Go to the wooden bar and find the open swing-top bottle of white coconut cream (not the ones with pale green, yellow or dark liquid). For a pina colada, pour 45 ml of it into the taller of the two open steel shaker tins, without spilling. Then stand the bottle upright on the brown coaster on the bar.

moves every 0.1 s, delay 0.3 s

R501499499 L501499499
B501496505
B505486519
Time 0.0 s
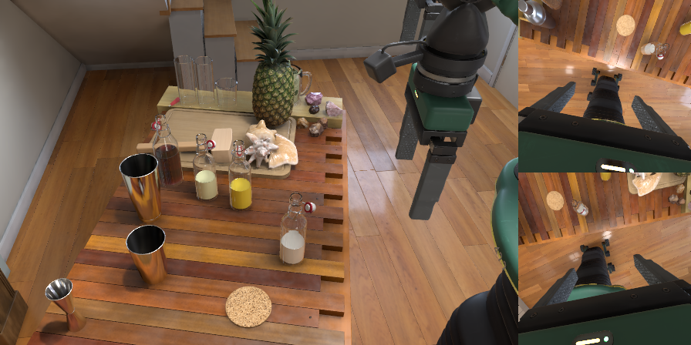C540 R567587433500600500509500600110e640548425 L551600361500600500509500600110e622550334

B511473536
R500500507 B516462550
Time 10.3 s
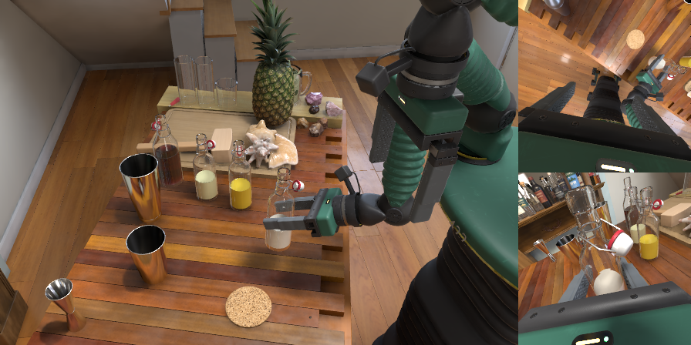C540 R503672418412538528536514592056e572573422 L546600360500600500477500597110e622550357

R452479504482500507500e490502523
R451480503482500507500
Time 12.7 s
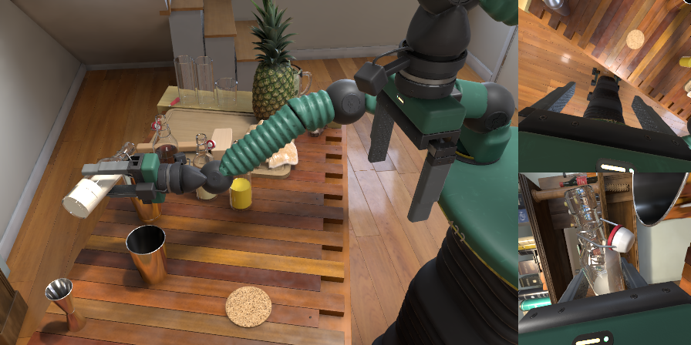C540 R408653422400504500504599510056e544618446 L546600360500600500477500597110e622550357

R505495498
R504494498499500500500
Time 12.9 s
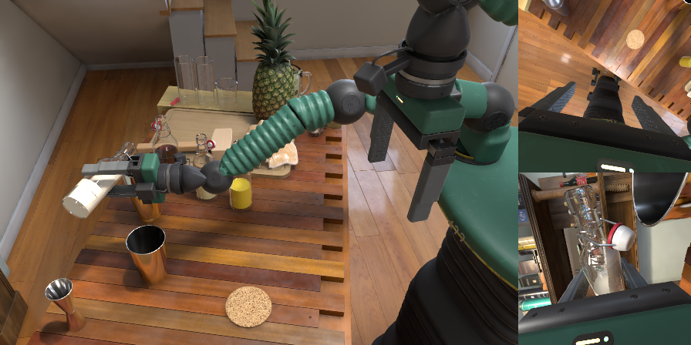C540 R408653422400504500504599510056e544618446 L546600360501600500477500597110e622550357

R503496499
hold
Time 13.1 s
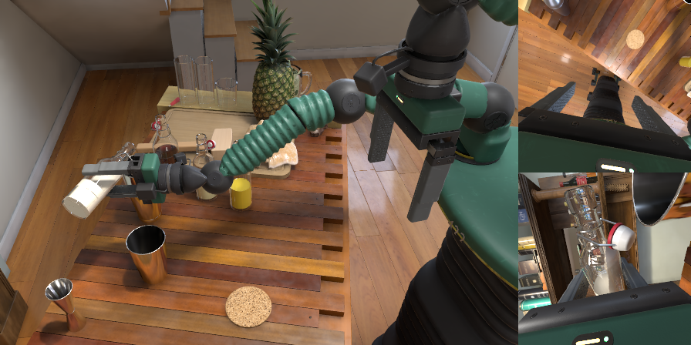C540 R408652422400504500504599510056e545617446 L546600360501600500477500597110e622550357

hold
hold
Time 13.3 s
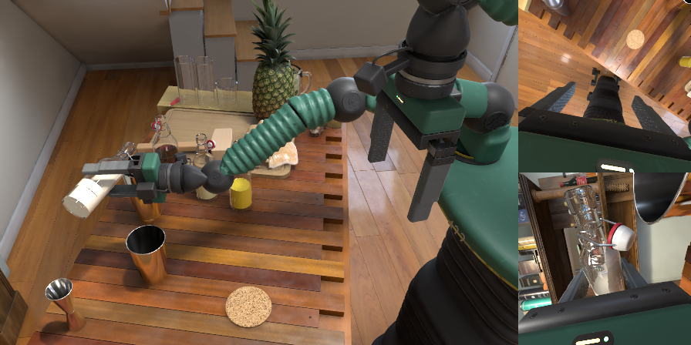C540 R409652422400504500504599509056e545617446 L546600360501600500477500597110e622550357

hold
hold
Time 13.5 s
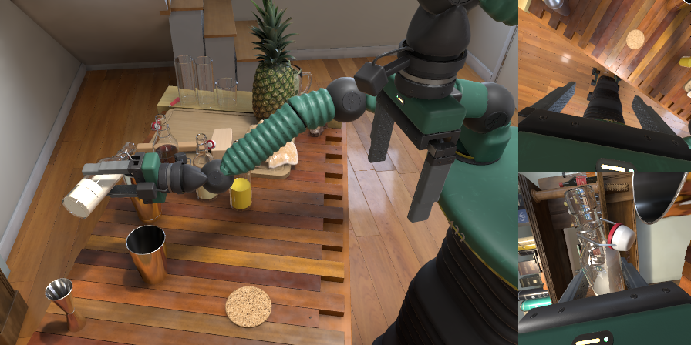C540 R409652422400504500504599509056e545617446 L546600360500600500477500597110e622550357

hold
hold
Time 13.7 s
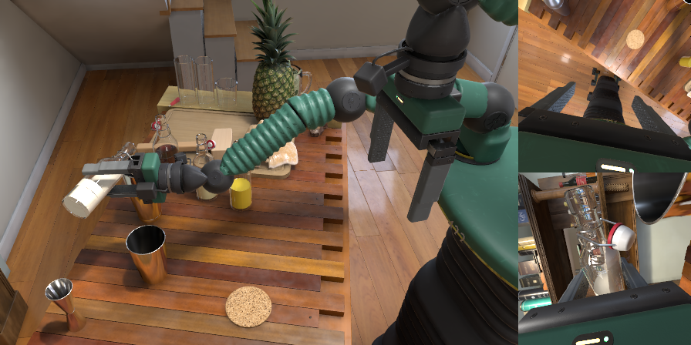C540 R408652422400504500504599509056e545617446 L546600360501600500477500597110e622550357

hold
hold
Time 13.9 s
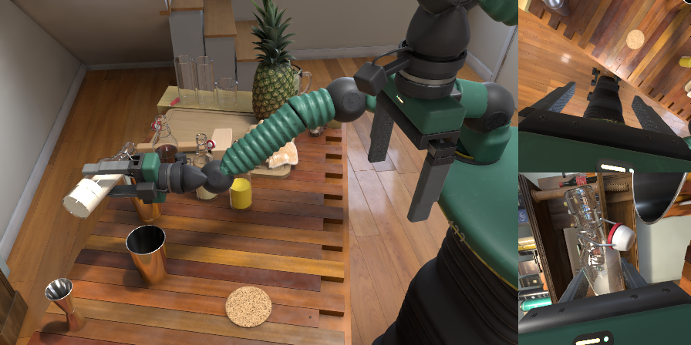C540 R408652422400504500504599509056e545617446 L546600360500600500477500597110e622550357

R503489499494500503500
R503483499488500506500
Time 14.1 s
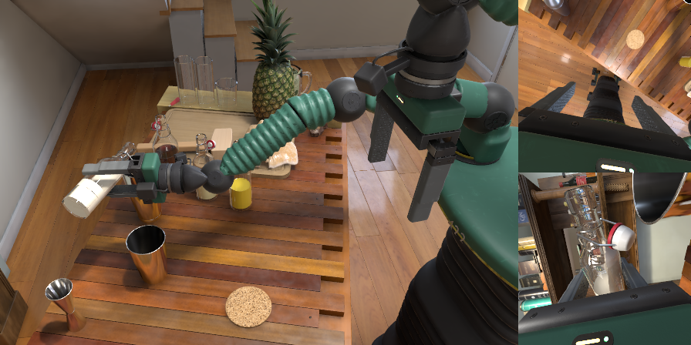C540 R408652422400504500504599509056e545617446 L546600360500600500477500597110e622550357

R503481500486500506500
R503483500488500506500
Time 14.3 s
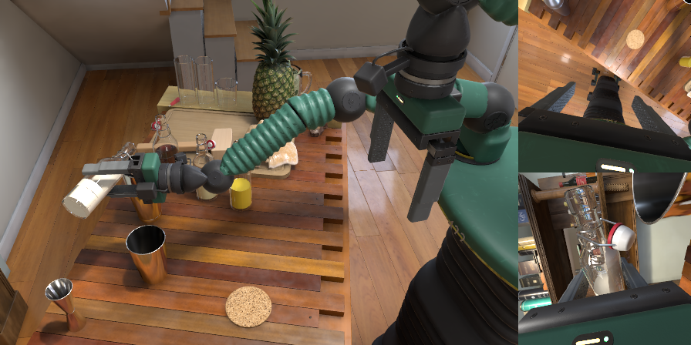C540 R408652422400504500504600509056e545617446 L546600360500600500477500597110e622550357

R503488500493500504500
hold
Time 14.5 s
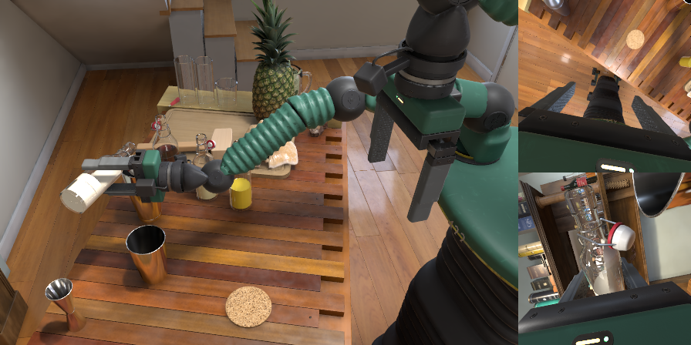C540 R409649422400500500500600498056e545617447 L546600360501600500477500597110e622550357

R502496500
hold
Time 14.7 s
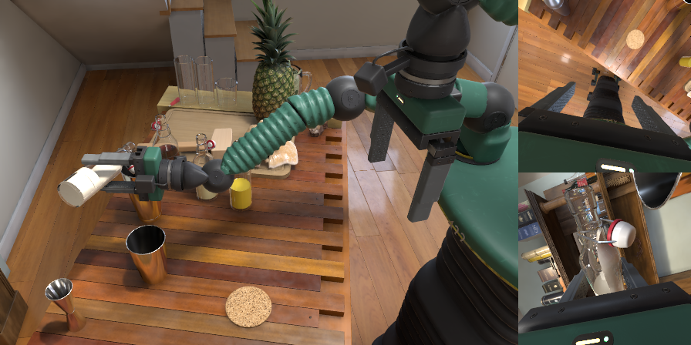C540 R409646422400496500496599490056e544617448 L546600360500600500477500597110e622550357

hold
hold
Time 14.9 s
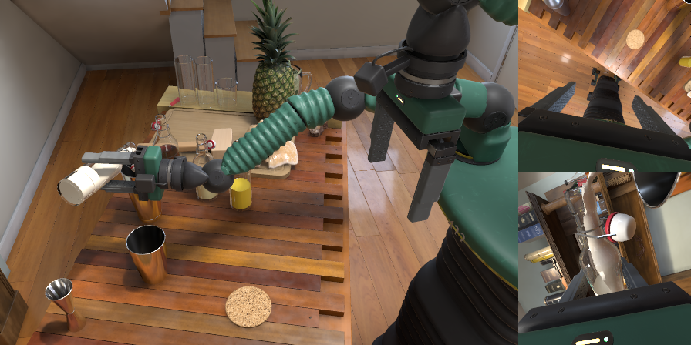C540 R409646422400495500495599489056e544617448 L546600360500600500477500597110e622550357

hold
hold
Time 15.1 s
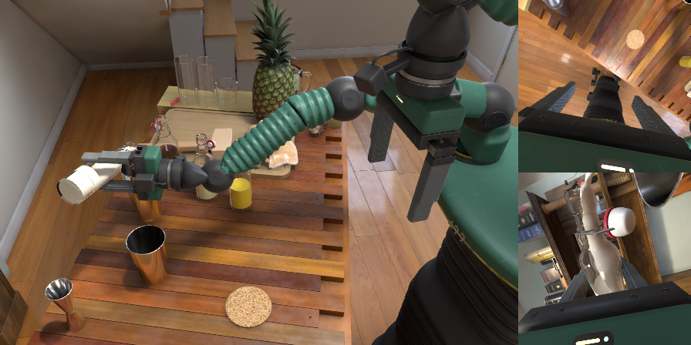C540 R409645422400495500495599490056e544617448 L546600360501600500477500597110e622550357

hold
hold
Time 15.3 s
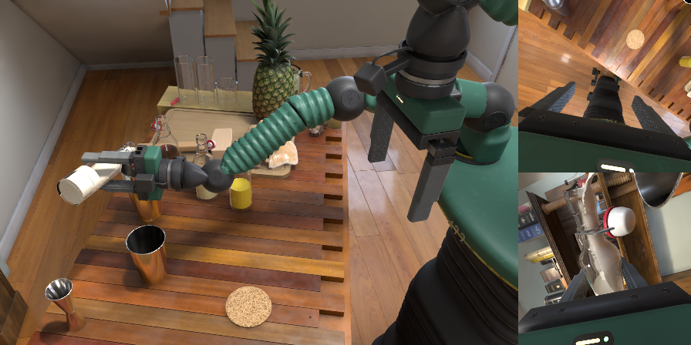C540 R409645422400495500495599490056e544617448 L546600360500600500477500597110e622550357

hold
hold
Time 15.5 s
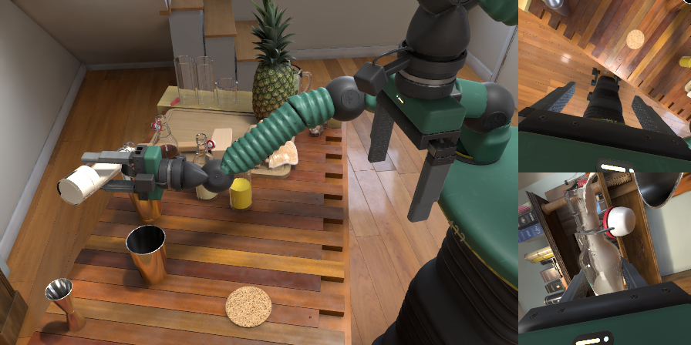C540 R409645422400495500495599490056e544617448 L546600360500600500477500597110e622550357

hold
hold
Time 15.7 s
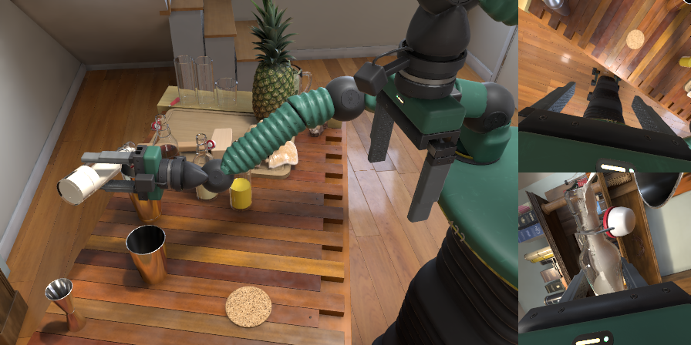C540 R409645422400495500495599490056e544617448 L546600360500600500477500597110e622550357

hold
hold
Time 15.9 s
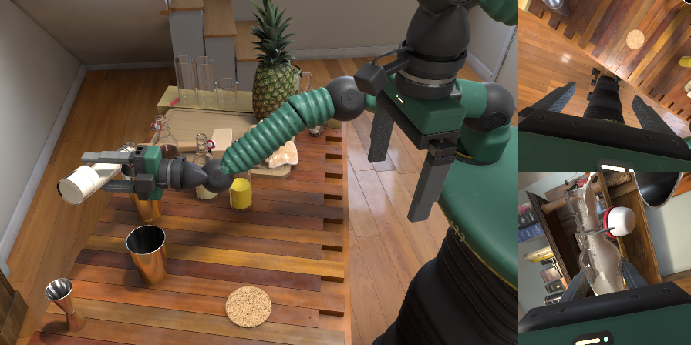C540 R409645422400495500495599490056e544617448 L546600360500600500477500597110e622550357

hold
hold
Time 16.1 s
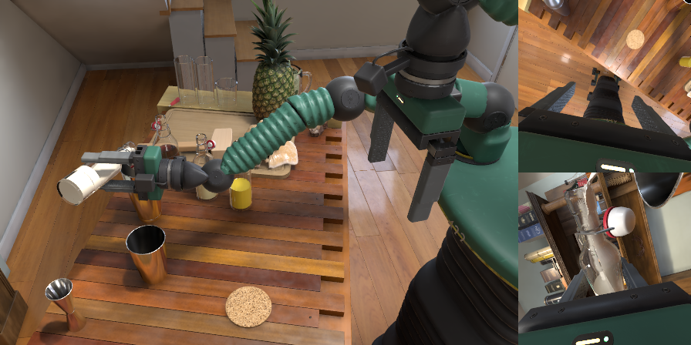C540 R409645422400495500495599490056e544617448 L546600360500600500477500597110e622550357

hold
hold
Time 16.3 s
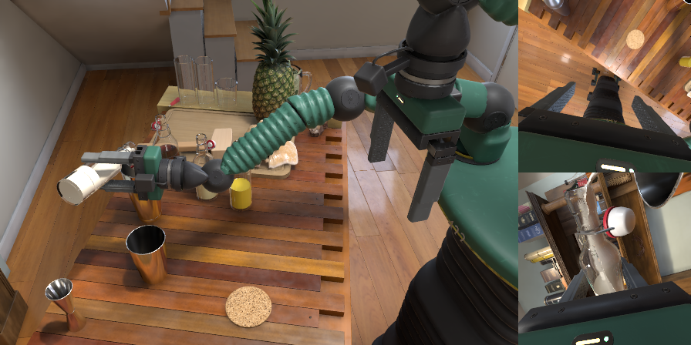C540 R409645422400495500495599490056e544617448 L546600360500600500477500597110e622550357

hold
hold
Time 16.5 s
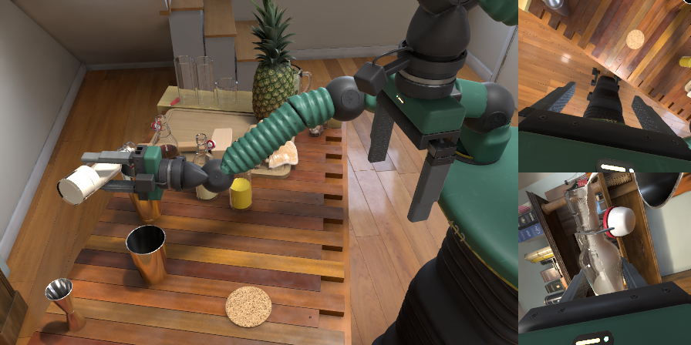C540 R409645422400495500495599490056e544617448 L546600360500600500477500597110e622550357

hold
hold
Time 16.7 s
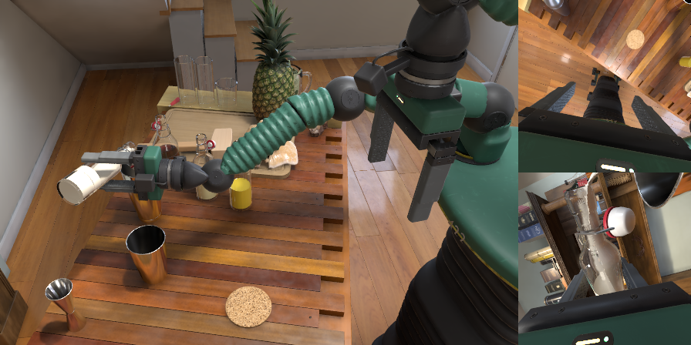C540 R409645422400495500495599490056e544617448 L546600360500600500477500597110e622550357

hold
hold
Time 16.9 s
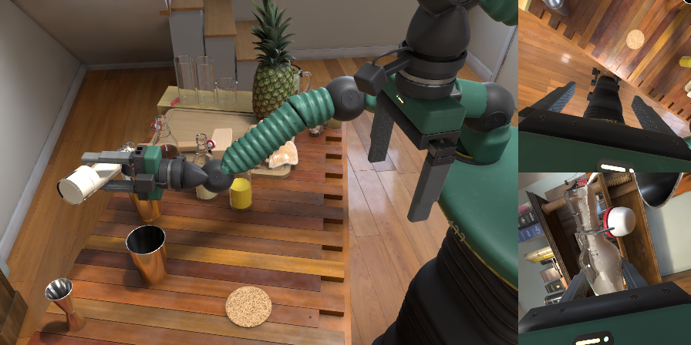C540 R409645422400495500495599490056e544617448 L546600360500600500477500597110e622550357

hold
R503497499501500500500
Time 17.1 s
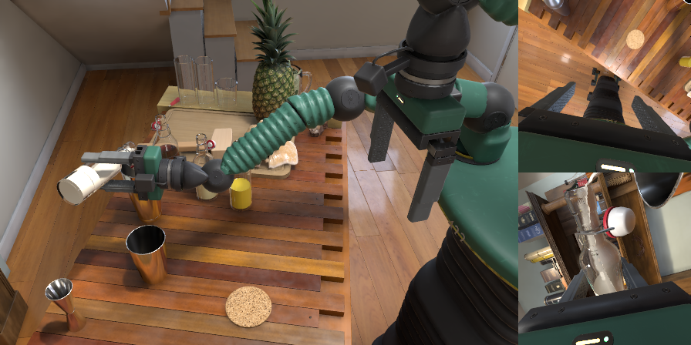C540 R409645422400495500495599490056e544617448 L546600360500600500477500597110e622550357

R502497500505500498500
R501497501511499495500
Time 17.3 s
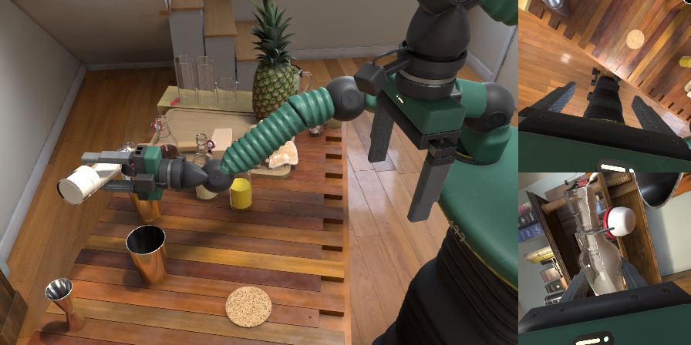C540 R409645422400495500495599490056e544617448 L546600360500600500477500597110e622550357

R501496503515499494500
R501496505517499493500
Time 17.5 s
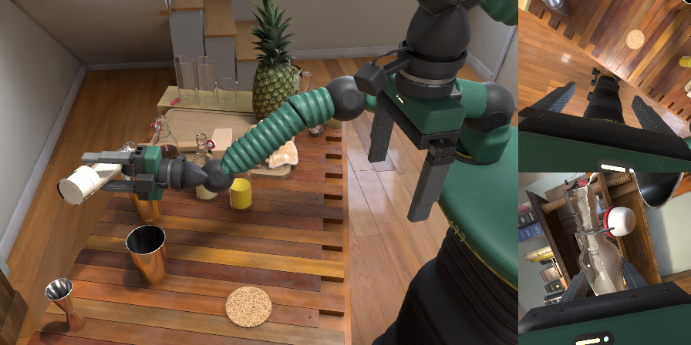C540 R409646422400496500496600491056e544617448 L546600360500600500477500597110e622550357

R502497505517499493500
R503497505517498493500
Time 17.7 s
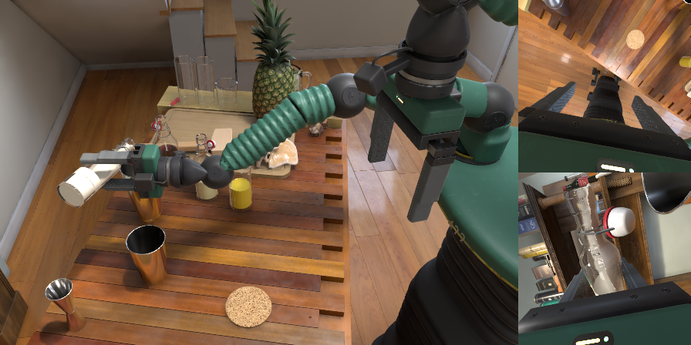C540 R408646422400500499500600501056e545615448 L546600360501600500477500597110e622550357

R505497505517497493500
R506497506517497494500
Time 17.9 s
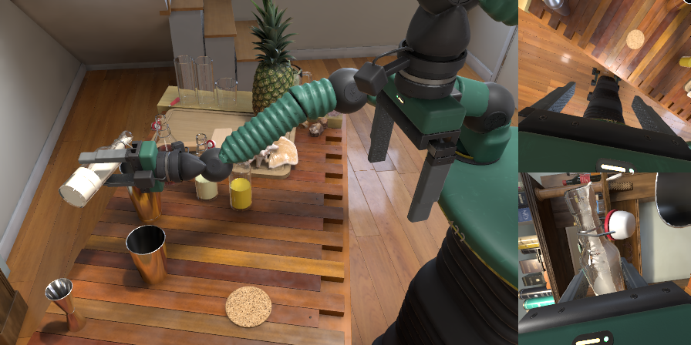C540 R408645424400505499505599513056e545612448 L546600360500600500477500597110e622550357

R509497504517497494500
R511497502518497494500
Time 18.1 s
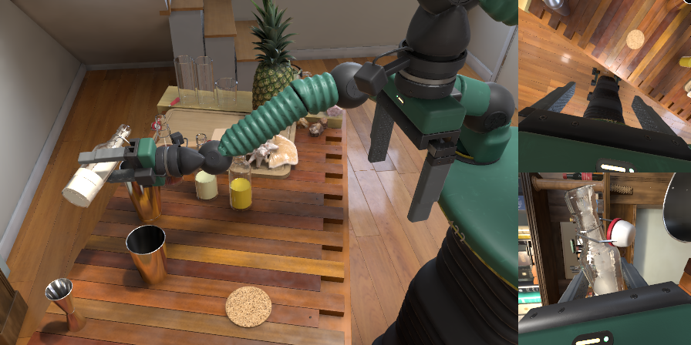C540 R408646425401511498510596526056e546609448 L546600360501600500477500597110e622550357

R515496500518497494500
R519496498517497495500
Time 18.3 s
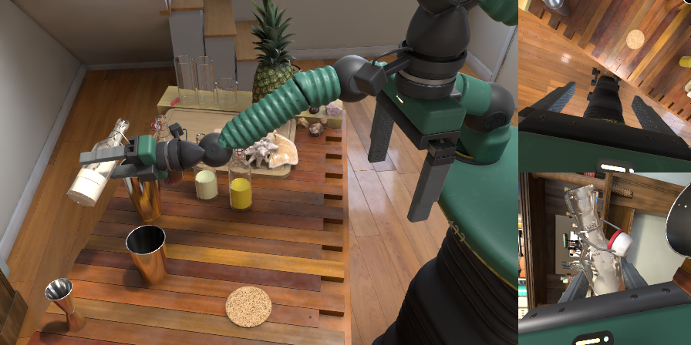C540 R409646426401515497513591538056e547605448 L546600360501600500477500597110e622550357

R524497495517496495500
R528499492518495495500
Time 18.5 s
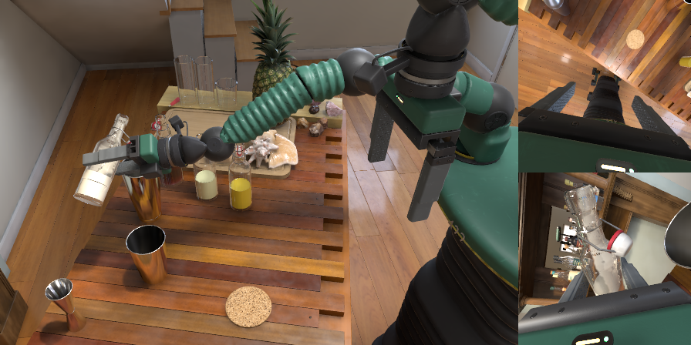C540 R411646426402521497516585551056e548601447 L546600360501600500477500597110e622550357

R533500486517495495500
R538501481517495496500
